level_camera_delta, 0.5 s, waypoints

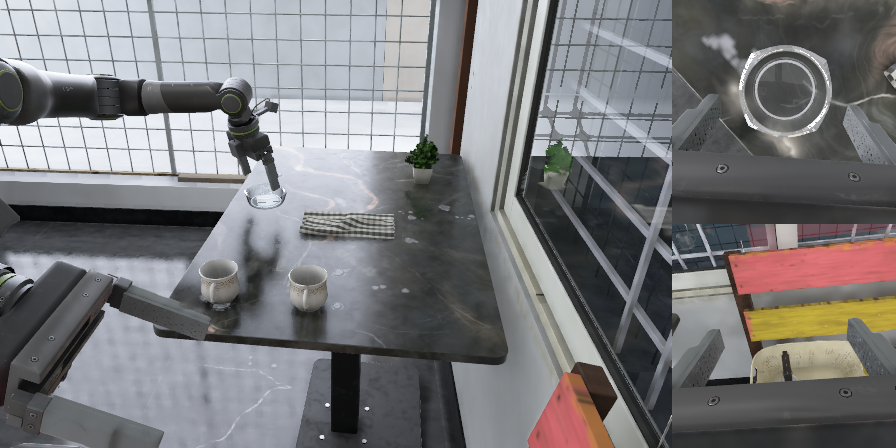R -123 298 314, 92 38 -6, -6 0 -100, 110. L -178 518 1208, 18 97 16, 66 0 -75, 110. Camera 1288, 0 47 88, 100 -1 0

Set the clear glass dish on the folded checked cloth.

R500500500 L508518508
